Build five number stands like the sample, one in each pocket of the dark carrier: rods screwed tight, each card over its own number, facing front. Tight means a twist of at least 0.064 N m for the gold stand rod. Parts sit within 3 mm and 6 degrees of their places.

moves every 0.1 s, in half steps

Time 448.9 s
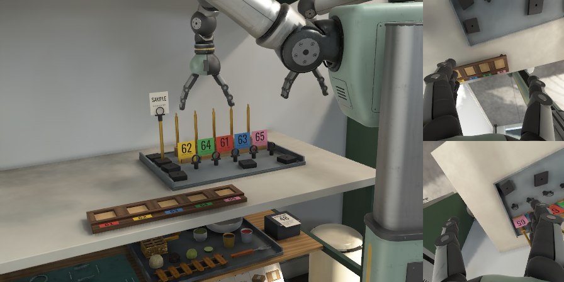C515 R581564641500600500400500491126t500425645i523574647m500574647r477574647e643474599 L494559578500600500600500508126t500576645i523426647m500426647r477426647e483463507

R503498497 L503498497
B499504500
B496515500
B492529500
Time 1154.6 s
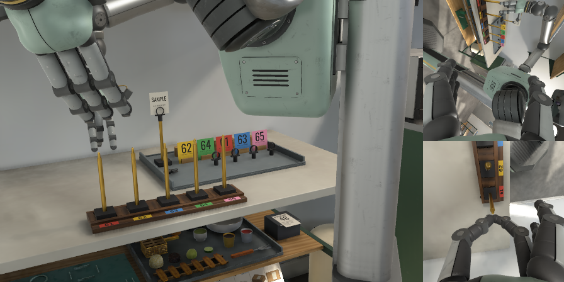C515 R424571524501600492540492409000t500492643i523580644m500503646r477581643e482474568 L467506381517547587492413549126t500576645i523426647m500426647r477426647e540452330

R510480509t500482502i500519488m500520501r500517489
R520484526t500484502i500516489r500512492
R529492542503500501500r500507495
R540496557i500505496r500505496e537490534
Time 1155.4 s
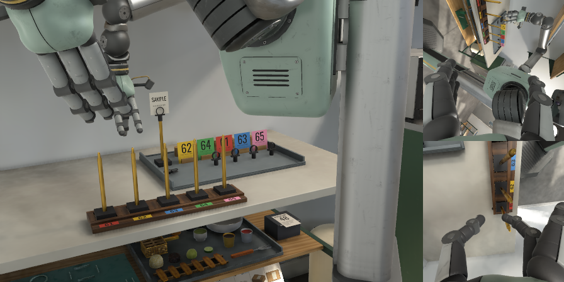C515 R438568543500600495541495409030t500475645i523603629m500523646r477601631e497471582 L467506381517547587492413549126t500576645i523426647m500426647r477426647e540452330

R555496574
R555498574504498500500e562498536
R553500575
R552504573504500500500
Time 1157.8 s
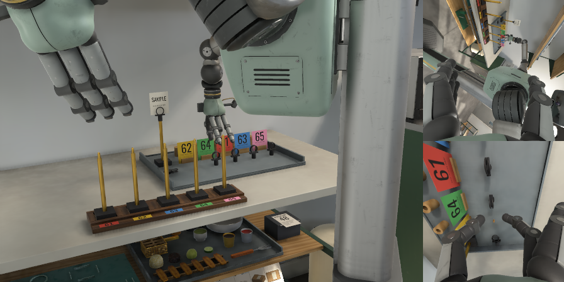C515 R499603632500600499542499409031t500475645i523603629m500524647r477601631e554493600 L467506381517547587492413549126t500576645i523426647m500426647r477426647e540453329

R509568511
R504564500
R499552498
R501542497
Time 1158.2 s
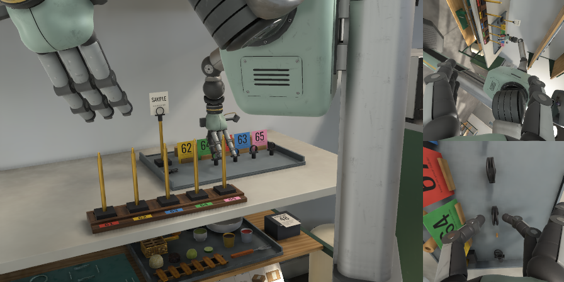C515 R500616634500600499543499409031t500475645i523603629m500524647r477601631e548498600 L467506381517547587492413549126t500576645i523426647m500426647r477426647e540453329

R502534499
R502520499
R503510497
R501504497
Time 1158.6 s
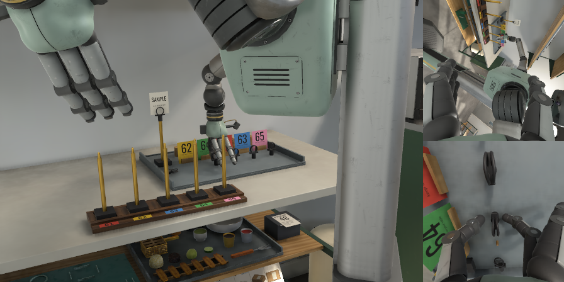C515 R500622634500600500542500409031t500475645i523603629m500524647r477601631e545501600 L467506381517547587492413549126t500576645i523426647m500426647r477426647e540452329

R501502497
hold
hold
R502498499
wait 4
R501498497
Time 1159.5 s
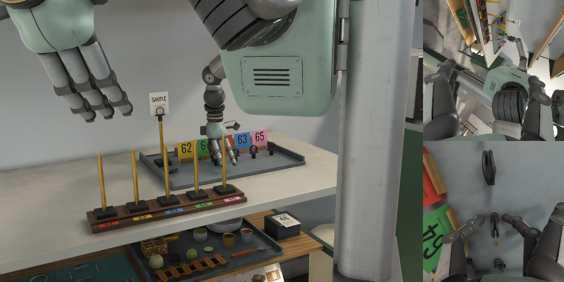C515 R500622634500600500542500409031t500475645i523603629m500524647r477601631e545501600 L467506381517547587492413549126t500576645i523426647m500426647r477426647e540452329

R500498496
hold
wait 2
R501496497t500504500m500497500r500502498
R503496497t500505500m500495500
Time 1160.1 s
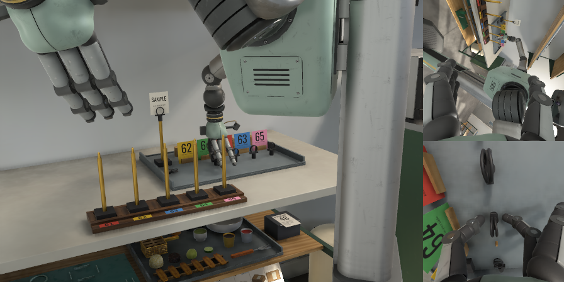C515 R500622633500600500542500409030t500475645i523603629m500523647r477601631e545501600 L467506381517547587492413549126t500576645i523426647m500426647r477426647e540452329

R503496497t500505500
Rt500505500m500495500r500502498
Rt500505500m500495500
Rt500505500m500495500
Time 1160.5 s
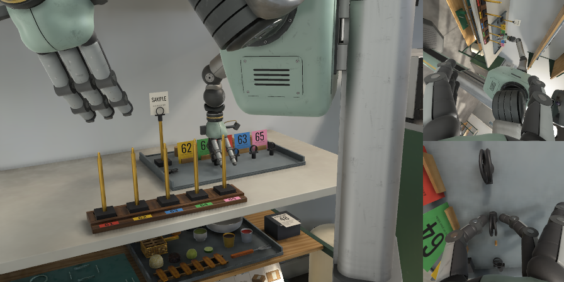C515 R500622633500600500542500409018t500481645i523603629m500517647r477600631e546500600 L467506381517547587492413549126t500576645i523426647m500426647r477426647e540452329

Rt500505500m500495500
Rt500505500m500495500
Rt500502499m500497499
Rt500505497i500498501m500491496r500501499
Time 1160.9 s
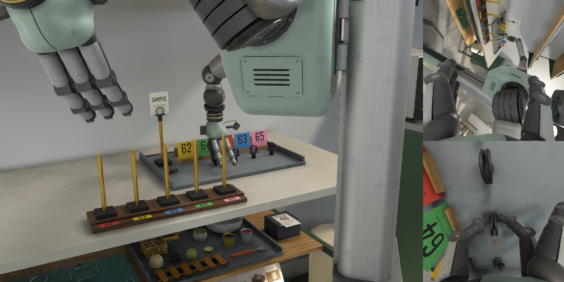C515 R500622633500600500542500409012t500485645i523603629m500515647r477600632e546500600 L467506381517547587492413549126t500576645i523426647m500426647r477426647e540452329

Rt500509496i500495504m500486494r500498502
Rt500510496i500494505m500484493r500494504
Rt500510496i500494505r500493505
Ri500494505r500494505
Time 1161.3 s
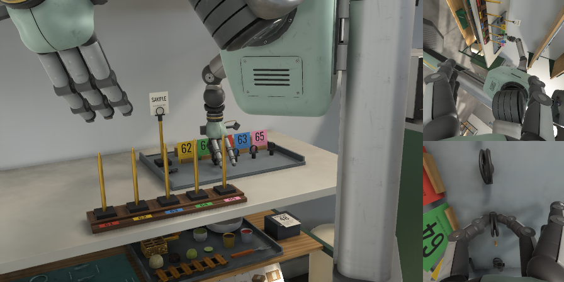C515 R500622633500600500542500409010t500485644i523597634m500513646r477594636e546501600 L467506381517547587492413549126t500576645i523426647m500426647r477426647e540452329

Ri500493505r500493504
Rt500509497i500493505m500486494r500493504
Rt500508497i500493504m500488495r500494504
Rt500507498i500493504m500489496r500493504
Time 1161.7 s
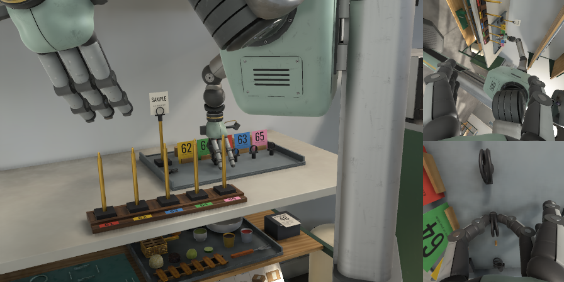C515 R500622633500600500542500409010t500485644i523589640m500513646r477587641e546501600 L467506381517547587492413549126t500576645i523426647m500426647r477426647e540452329

Rt500506498m500490496
R501494497i500494503m500491496r500497502
R501490497t500506498m500491497r500497501
R500486500i500496502r500499500
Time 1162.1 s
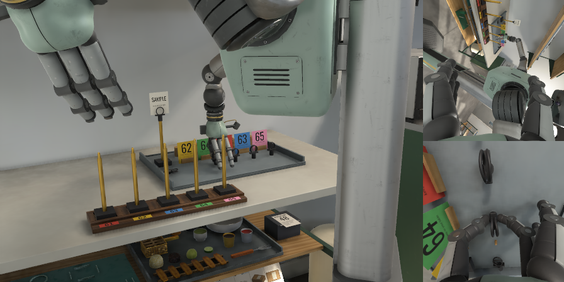C515 R500621633500600500542500409011t500485645i523582643m500513646r477582644e546500600 L467506381517547587492413549126t500576645i523426647m500426647r477426647e540452329

R502484499t500505498i500497501m500492497
R502482499i500499500r500499500
R501484497r500499500
R501484497i500501499r500501500
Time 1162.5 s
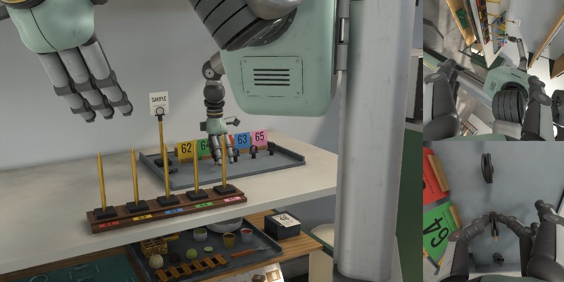C515 R500618633500600500542500409011t500485645i523579644m500514646r477579644e548499600 L467506381517547587492413549126t500576645i523426647m500426647r477426647e540452329

R502486499i500501500
R502490499i500502500
R501494497
hold
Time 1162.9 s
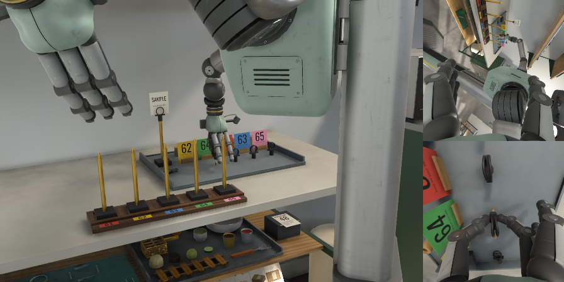C515 R500616633500600500542500409011t500485645i523582644m500514646r477581644e549498600 L467506381517547587492413549126t500576645i523426647m500426647r477426647e540453329

hold
Ri500501499r500501499
hold
R502494499
R501488497
R501478497
